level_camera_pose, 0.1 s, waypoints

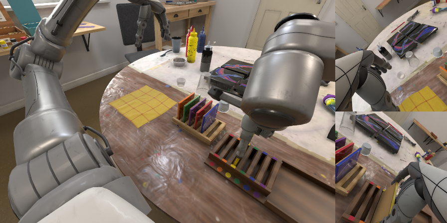R 208 315 254, 0 100 0, 71 0 70, 59, tips 10 -1 134, 17 99 136, 7 49 68, -11 46 60. L -46 152 552, 0 100 0, -74 0 -67, 104, tips 9 10 133, 25 -112 135, 7 -113 135, -11 -113 131. Base. Head 48 40. Camera 414, 0 65 76, 100 0 0
R552579313500600500571500570059t500500500i500500500m500500500r500500500 L488538388500600500426500433104t500500500i500500500m500500500r500500500 B500500500 E500500

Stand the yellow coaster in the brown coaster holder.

R552581313500600500572500570044t498516501i500483500m500499501
